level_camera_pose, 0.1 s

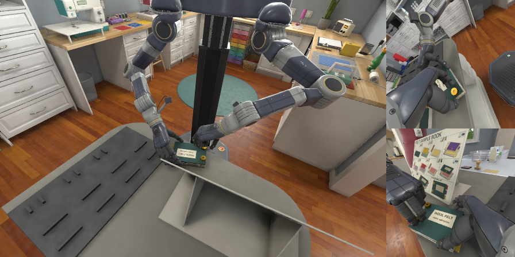R -16 561 460, 69 72 -7, -3 -7 -100, 96, tips 19 -7 123, 21 114 119, 4 97 125, -12 115 117, -28 112 97. L 91 545 479, 1 100 0, 97 -1 -25, 37, tips 15 -21 125, 24 -72 125, 7 -73 126, -10 -41 66, -21 -39 60. Base. Camera 597, 5 69 73, 100 -7 0
R496640365569572493497493400096t500500500i500500500m500500500r500500500l500500500 L523636370501600500597499475037t500500500i500500500m500500500r500500500l500500500 B500500500

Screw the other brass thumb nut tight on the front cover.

R496640365569572493497493400083t499502501m500498500 L523636370501600500600499508037t499500500
